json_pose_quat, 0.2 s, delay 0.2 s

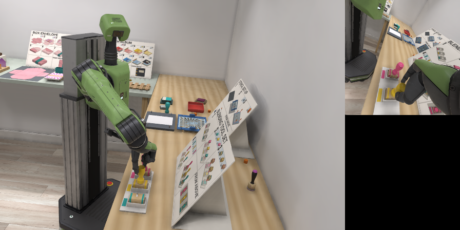R 484 -424 98, -3 0 -100, 4 100 0, 17, tips 17 24 124, 15 68 125, 7 45 70, -11 42 62. Base. Camera 902 -1198 675, -35 85 -39, 90 42 10
{"arm": {"position": [0.484, -0.424, 0.098], "rotation": [0.013, -0.022, -1.000, 0.001], "gripper": 0.017, "thumb": [0.017, 0.024, 0.124], "index": [0.015, 0.068, 0.125], "middle": [0.007, 0.045, 0.070], "ring": [-0.011, 0.042, 0.062]}, "base": [0.000, 0.000, 0.000]}

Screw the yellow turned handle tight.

{"arm": {"gripper": 0.010, "thumb": [-0.004, 0.030, 0.124], "index": [0.033, 0.062, 0.125]}}
